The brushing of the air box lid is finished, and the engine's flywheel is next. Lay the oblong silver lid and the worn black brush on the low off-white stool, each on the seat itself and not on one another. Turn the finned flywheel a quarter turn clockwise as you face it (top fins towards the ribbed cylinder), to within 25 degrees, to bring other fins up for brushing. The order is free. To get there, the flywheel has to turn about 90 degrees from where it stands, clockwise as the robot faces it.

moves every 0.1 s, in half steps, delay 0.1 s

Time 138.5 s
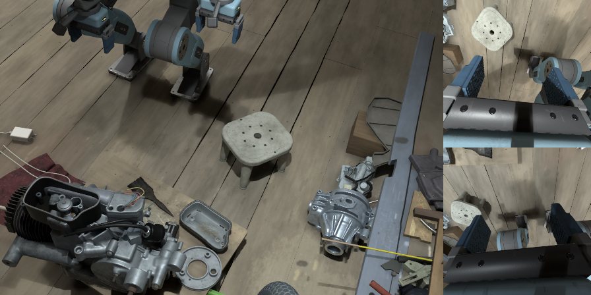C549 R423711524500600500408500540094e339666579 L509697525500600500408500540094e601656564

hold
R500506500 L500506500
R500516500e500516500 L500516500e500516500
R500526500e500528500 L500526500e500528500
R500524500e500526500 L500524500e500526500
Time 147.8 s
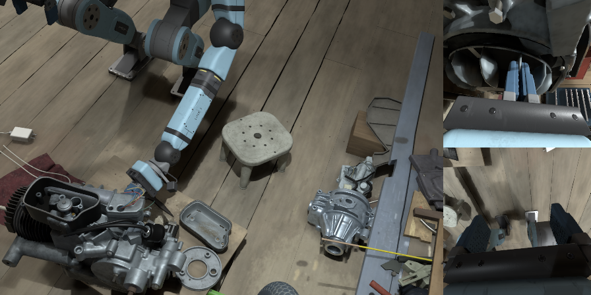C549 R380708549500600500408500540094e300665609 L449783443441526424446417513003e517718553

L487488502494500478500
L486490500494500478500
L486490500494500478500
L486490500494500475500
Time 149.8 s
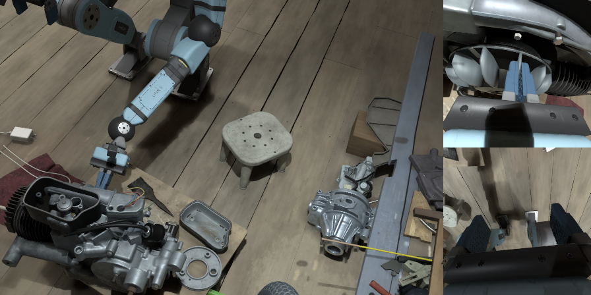C549 R380708549500600500408500540094e300665609 L431777447475547415403492525003e500723562

L486508503494500475500
L486508503495500473500
L486508503495500476500e484488485
L487510505495500476500e487486479
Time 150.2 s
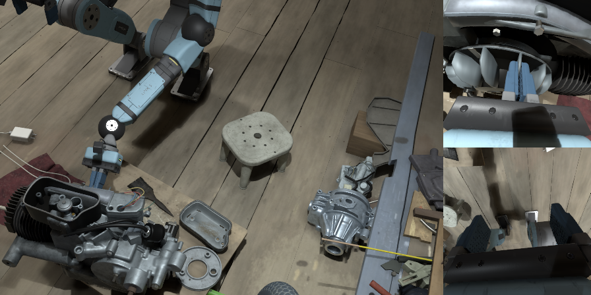C549 R380708549500600500408500540094e300665609 L427778448483546413404511525003e495722561

L487510505496500475500e485484478
L489512503496500475500e481484479
L489512503495500476500e480486481
L492510503495500479500e481486482
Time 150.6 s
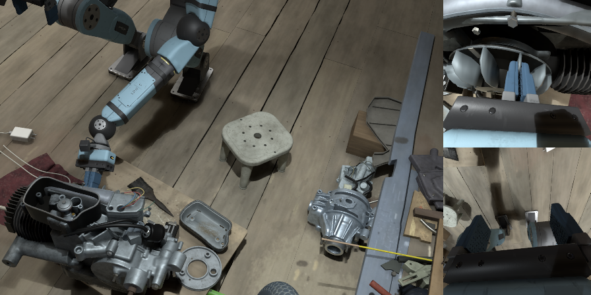C549 R380708549500600500408500540094e300665609 L424780449491545411407528524003e491718557

L493508502498500482500e484486485
L496506502498500487500e487488488
L499506501498500490500
hold
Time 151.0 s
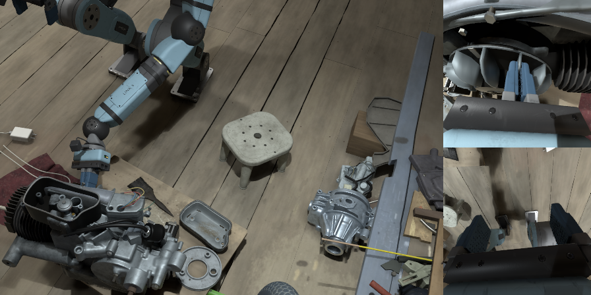C549 R380708549500600500408500540094e300665609 L422781450496543410411539523003e488716553

L501504501501500496500
hold
L503502500
hold
L503502500501500499517
hold
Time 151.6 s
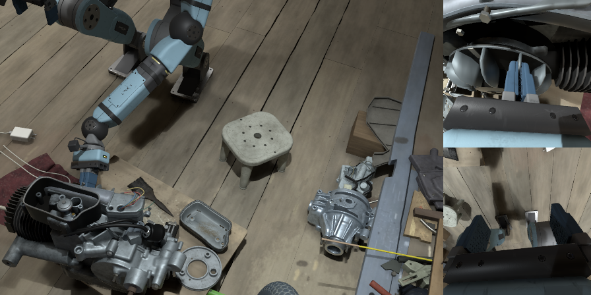C549 R380708549500600500408500540094e300665609 L422782450497542409412541523003e487715553

hold
hold
hold
hold
L499498504
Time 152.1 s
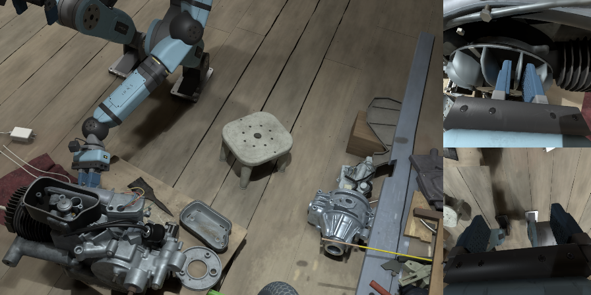C549 R380708549500600500408500540094e300665609 L422782450497543410412542523020e487715553

L499496510e513504501
L501494517e521510506
L501490525
L502488530
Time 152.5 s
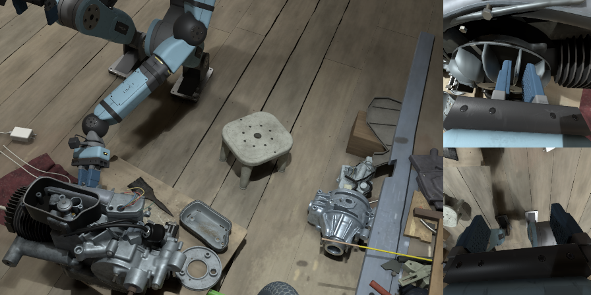C549 R380708549500600500408500540094e300665609 L422781453497543410412542523020e490716554

L500486533
L500486533
L501486528
L502490518
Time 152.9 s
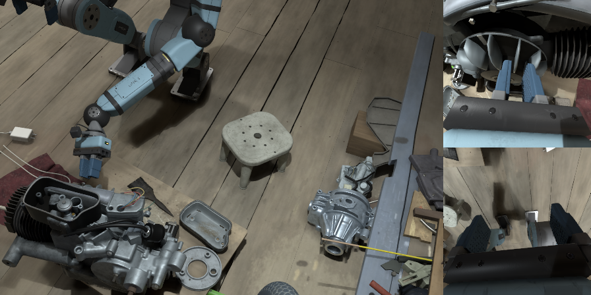C549 R380708549500600500408500540094e300665609 L422777460497543410412541523020e496721559

L500496508
hold
hold
L500498503500502497500
L499498507503506494500
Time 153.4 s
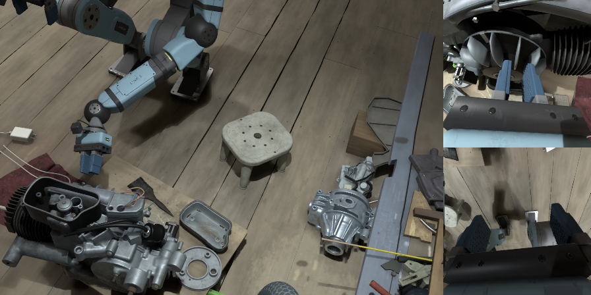C549 R380708549500600500408500540094e300665609 L422776462497543410412542523020e498722561

L500498514504510493500
L502498521505512489500
L508502527508518486500
L511506529511522483503
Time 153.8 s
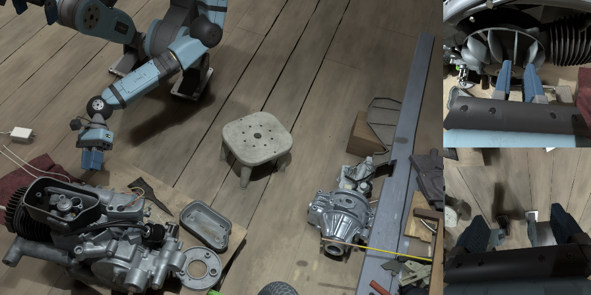C549 R380708549500600500408500540094e300665609 L423776466493546412418547532020e502723562

L518514531512524478500
L519520532512526478507
L522524529512526478500
L522526526512528478505
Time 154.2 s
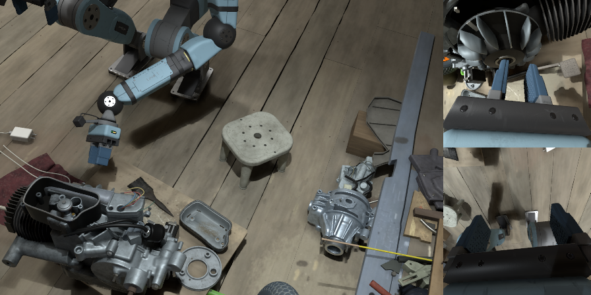C549 R380708549500600500408500540094e300665609 L427779473485556418434556550027e512724563

L523526525512528478500
L526528525513526477505e545484476
L523528522513526477500e539480473
L523530519512526478504
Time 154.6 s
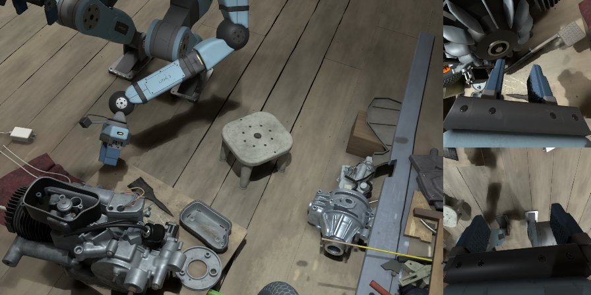C549 R380708549500600500408500540094e300665609 L432785478479566428457560567037e522722559

L523530519512528478500
L525532520513528477505
L523532519513526477500
L526534516512526478505
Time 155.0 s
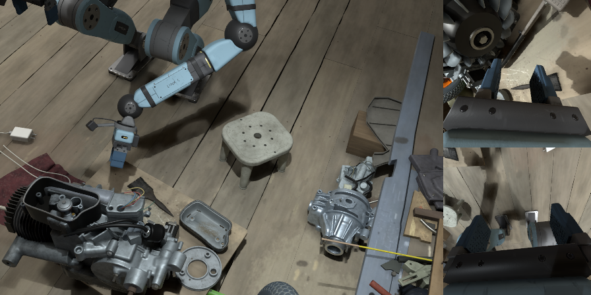C549 R380708549500600500408500540094e300665609 L438792483478576439483558579046e528718554

L526536516512526478500
L525534515513526477505
L522534515513526477500
L524536512513528477504
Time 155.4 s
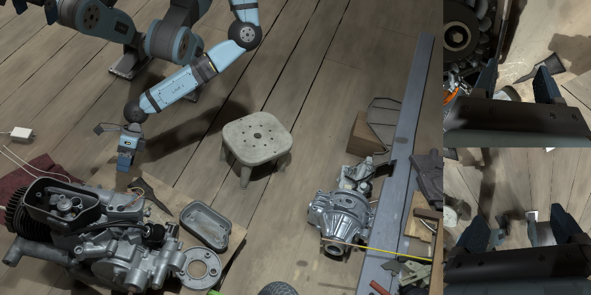C549 R380708549500600500408500540094e300665609 L443800486481585451510551585056e531714549

L526536513513528477500
L524532512512526478504
L524534512512526478500
L522538509513526477500
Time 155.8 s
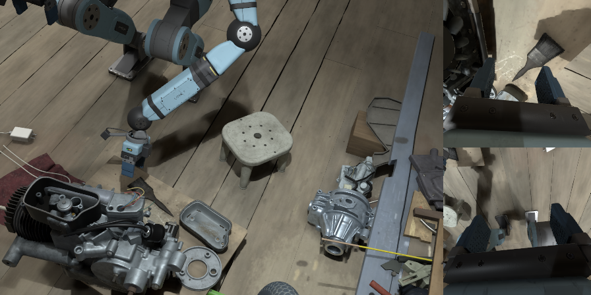C549 R380708549500600500408500540094e300665609 L449808489487592462536540585064e529710544

L522540509513526477500
L520536508512526478500
L516536507512524478500
L513534504512522481500
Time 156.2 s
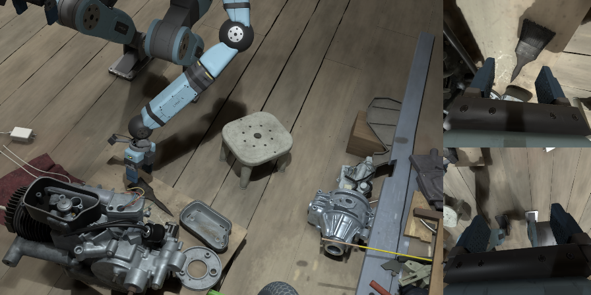C549 R380708549500600500408500540094e300665609 L453817491497596473558524578064e524709542

L508528500509520484500
L507522498507516487500
L503516500505510491500
L501510499503506494500
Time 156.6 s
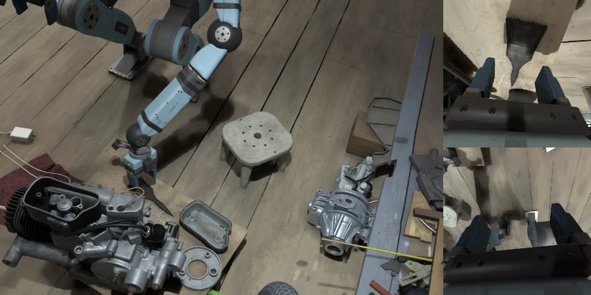C549 R380708549500600500408500540094e300665609 L455823491505598479570511570064e515710541

L501504499
hold
L500500500
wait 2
L500502500
L501506499
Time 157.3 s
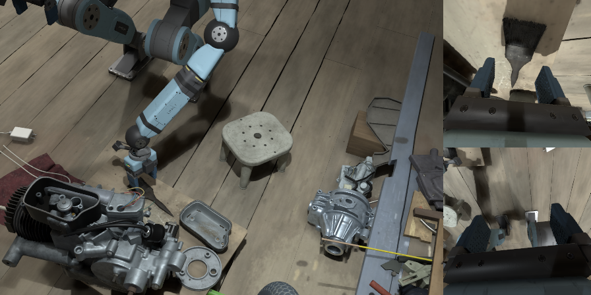C549 R380708549500600500408500540094e300665609 L455824490506598480572510569064e513710542

L503510497501502499500
L504514496501504499500
L504516493500504497500
L504520493500506497500
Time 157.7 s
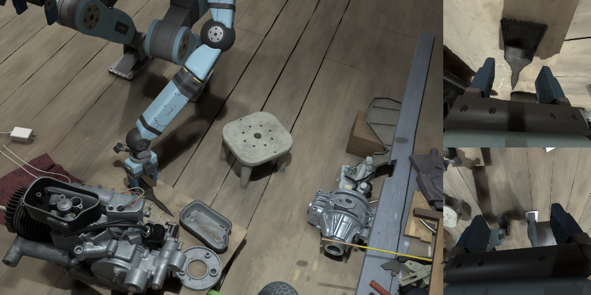C549 R380708549500600500408500540094e300665609 L456826490507598480573509568064e510711542

L503522494500508497500
L507522496500506497500
L503522497
L503524497500502500500
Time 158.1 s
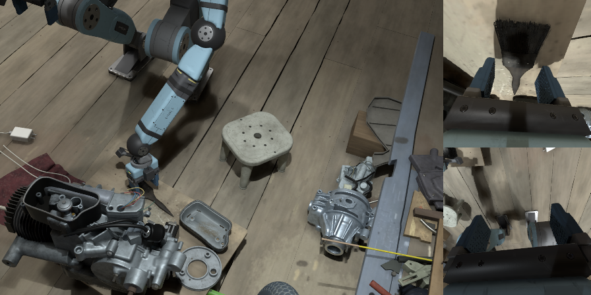C549 R380708549500600500408500540094e300665609 L457831488508598480576507564064e503712545

L500520497
L501516499
L500512500
L500508503
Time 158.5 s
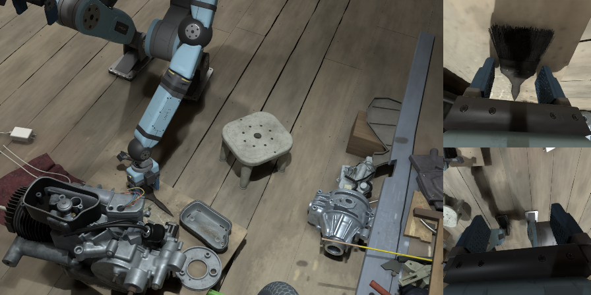C549 R380708549500600500408500540094e300665609 L457835488507598480577507564064e494713548

hold
L500502500
hold
hold
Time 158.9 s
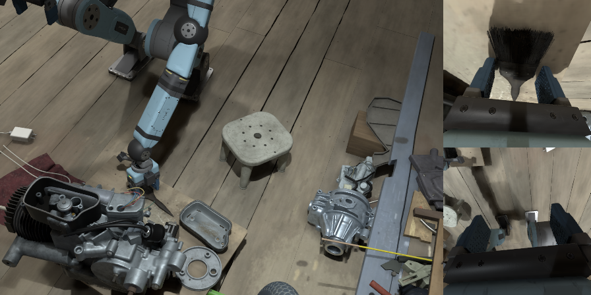C549 R380708549500600500408500540094e300665609 L457836488508598480577507564064e490713549

L500502500499500499460
L500502500499500499460
L500502500499500501460
L500502500499500501490
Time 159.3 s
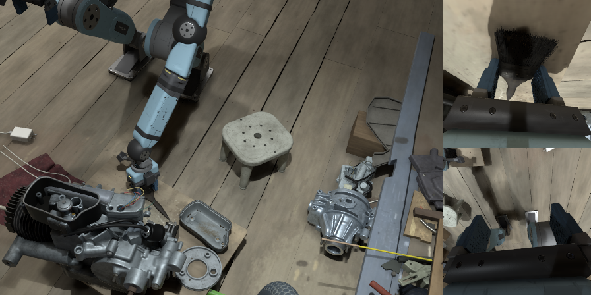C549 R380708549500600500408500540094e300665609 L457836488508598480577507564052e490713549

L501502501500500500490
L500502500500500500490
hold
hold
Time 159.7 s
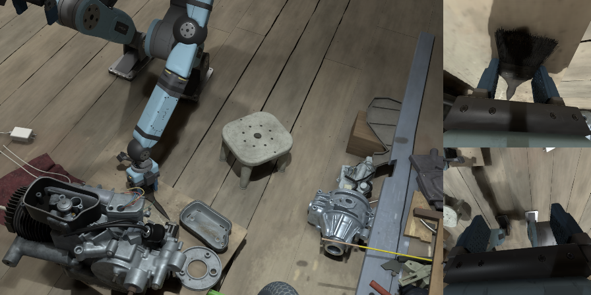C549 R380708549500600500408500540094e300665609 L457836488508598480577506564052e490713549

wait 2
L500496500
L500490500
L503480500
L503472503
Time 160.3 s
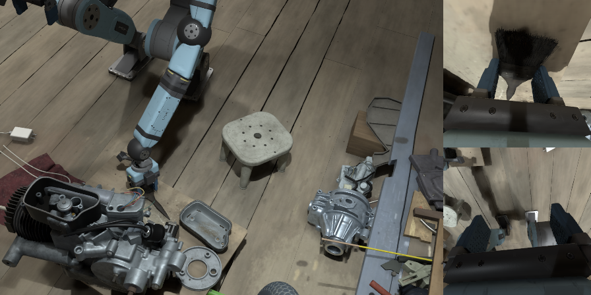C549 R380708549500600500408500540094e300665609 L457835488508598480577507563052e494713548

L506462505e574482468
L507452507
L514448511501496501500
L519446512501492501500
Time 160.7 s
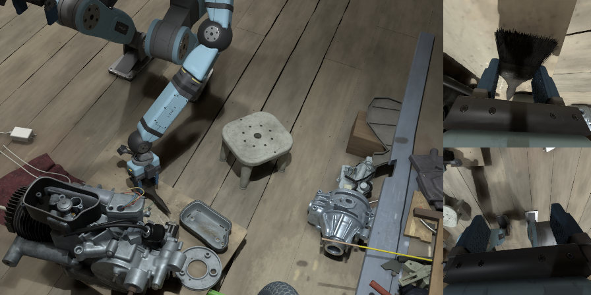C549 R380708549500600500408500540094e300665609 L458827489508597479577507563052e510710541

L523446513500488500500
L526448513500486500500
L532454513500484500500
L536458514501480499500
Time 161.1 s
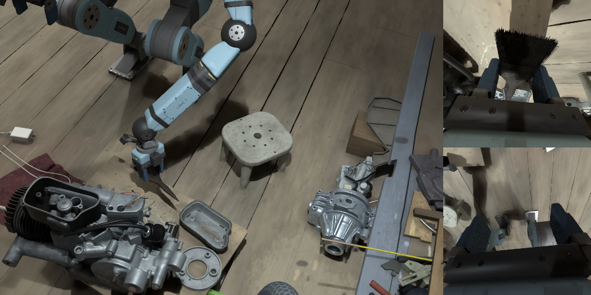C549 R380708549500600500408500540094e300665609 L463814492509598480571508570052e527705538

L542462517503478500500
L546466518501480501500
L547472520500478500500
L549474518500476500500
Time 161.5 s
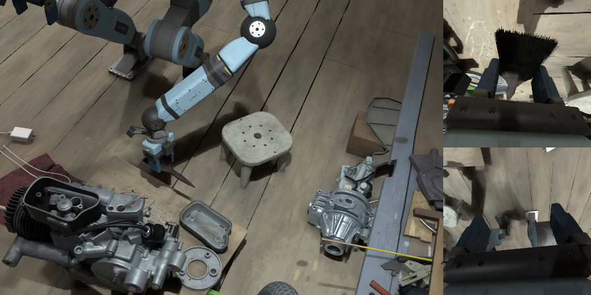C549 R380708549500600500408500540094e300665609 L472806496512598482560507580052e540701538

L550478520500476500500
L552482521500474500500
L554486521501474499500
L556488522501474499500
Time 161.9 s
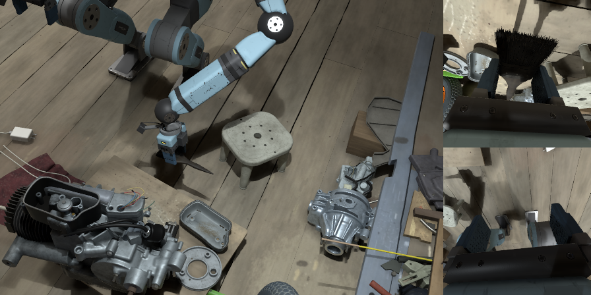C549 R380708549500600500408500540094e300665609 L483801500515598485543507590052e552698540

L556490522500474500500e544480511
L557492521500472500500
L556494519500472500500
L554498521500472500500
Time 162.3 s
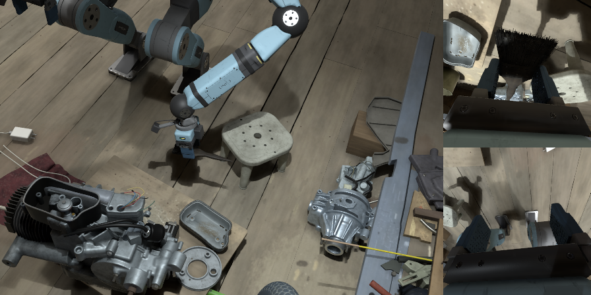C549 R380708549500600500408500540094e300665609 L496798505518598488523507597052e562694543

L554500521500474500500
L557498518500474500500
L557498521500472500500
L556502522501472499500
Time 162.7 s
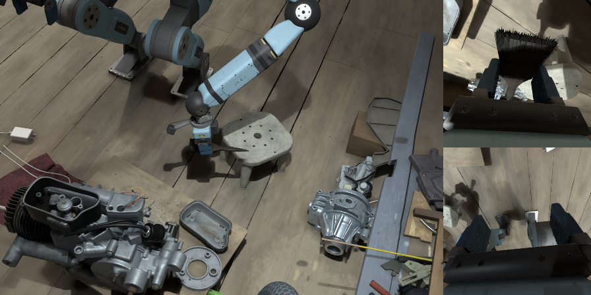C549 R380708549500600500408500540094e300665609 L509798509520598492503507600052e570691548

L556504522500474500500
L556504522500476500500
L554504521500476500500
L556504519500476500500
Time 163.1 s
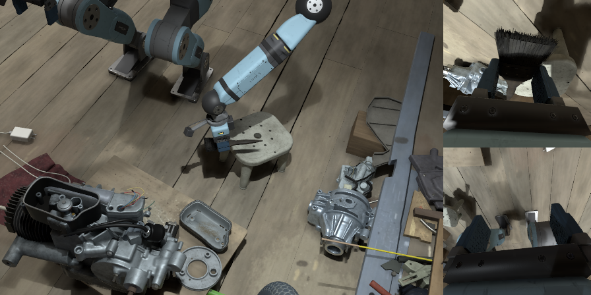C549 R380708549500600500408500540094e300665609 L523798515522598497480507598052e579687553

L554508521500478500500
L553510520500478500500
L553512520500480500500
L556512519500482500500
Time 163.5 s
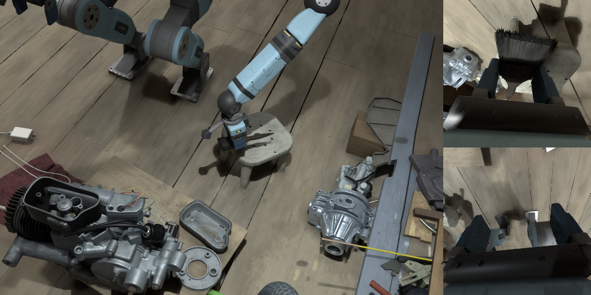C549 R380708549500600500408500540094e300665609 L533800519522598501465507593052e584684556

L554516521500482500500
L554518518500484500500
L549522515500488500500
L540524516500492500500
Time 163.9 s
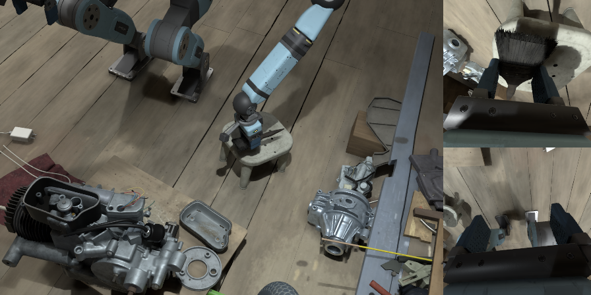C549 R380708549500600500408500540094e300665609 L546804523521598503453507588052e588682559

L530524512500496500500
L522522509
L514516505
L507510501
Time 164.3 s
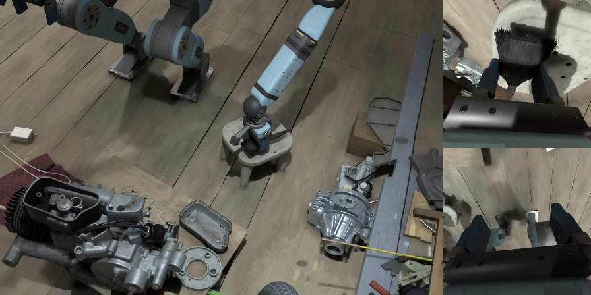C549 R380708549500600500408500540094e300665609 L553809525521598504449507586052e588683561

L503506500
hold
hold
hold
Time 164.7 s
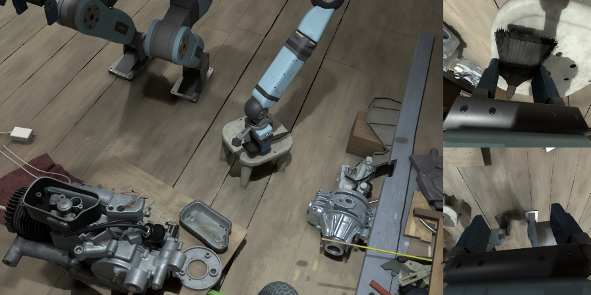C549 R380708549500600500408500540094e300665609 L554811526521598504449507586052e588684561

L500500500
L500504500
L499508499
L497512500
L499512499
L499512499
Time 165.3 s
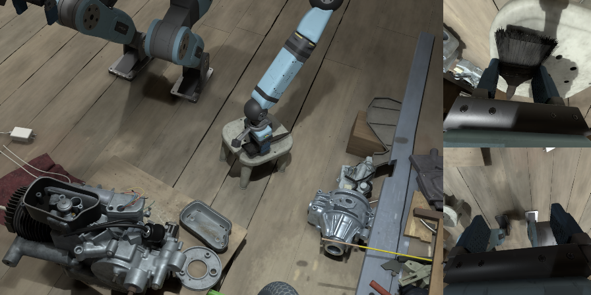C549 R380708549500600500408500540094e300665609 L554812525521598504449507586052e587685562

L499512499
L499512499
L499510499
hold
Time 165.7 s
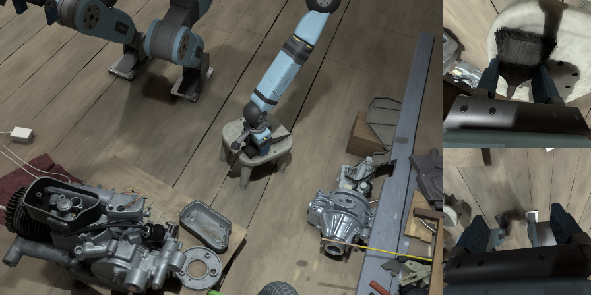C549 R380708549500600500408500540094e300665609 L554815525521598504449507586052e585687562

L500502500
hold
hold
L500500500500500500516
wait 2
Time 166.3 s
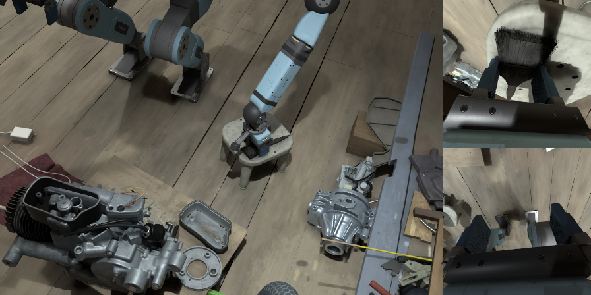C549 R380708549500600500408500540094e300665609 L553816525521598504449507586057e585688562

hold
L500498500
L500492500
L500482500
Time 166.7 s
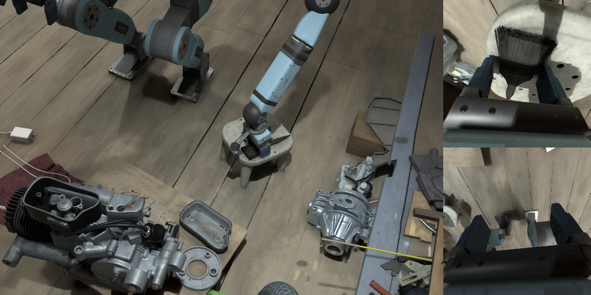C549 R380708549500600500408500540094e300665609 L553815525521598504449507586068e585687562

L500474500e512478493
L503470500
L500470500
L501474501
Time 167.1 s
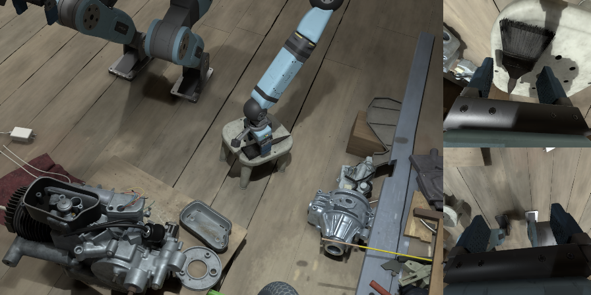C549 R380708549500600500408500540094e300665609 L553810525521598504449507586068e587683561

L500482500
L500490500
L500496500
hold
